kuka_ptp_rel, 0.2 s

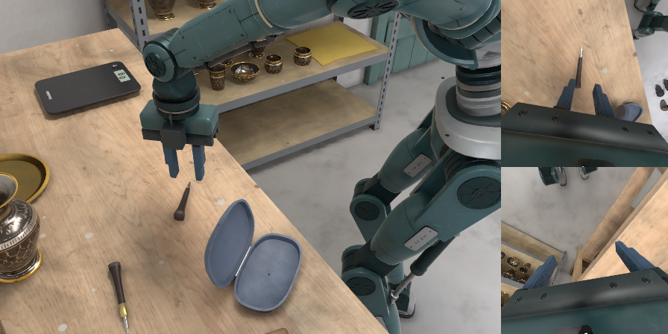R joints 97 7 -82 83 -84 100 -103, 442 36 212, 0 0 -100, 0 100 0, 110. L joints -47 128 19 95 -63 57 -68, 452 407 82, -1 0 -100, -100 -7 1, 33. Torso joints 430. Camera 183 968 594, 21 -74 -64, -97 -26 -1

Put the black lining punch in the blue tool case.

R: PTP_REL {A1 0.04, A2 -0.04, A3 0.01, A4 0.09, A5 0.01, A6 0.02, A7 0.12}
L: PTP_REL {A1 -2.71, A2 1.23, A3 0.66, A4 -2.51, A5 1.13, A6 -1.44, A7 2.35}
